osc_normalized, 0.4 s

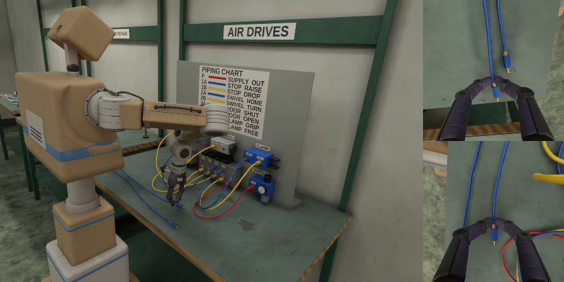R 274 -247 45, -3 10 -99, 99 17 -1, 1, tips 0 -9 147, 0 9 147. L 288 331 44, 0 0 -100, -100 8 0, 1, tips 0 9 147, 0 -9 147. Base. Camera -341 -999 631, 70 64 -31, 69 -72 6

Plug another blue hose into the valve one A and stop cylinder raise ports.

[0.055, 0.051, 0.226, -0.138, 0.109, 0.156, 1.00, 0.000, 0.002, 0.007, 0.000, 0.000, 0.000, -0.016, -0.029, 0.225, -0.001, -0.013, -0.243, 1.00, 0.000, 0.000, 0.000, 0.000, 0.000, 0.000, 0.000, 0.000, 0.000]
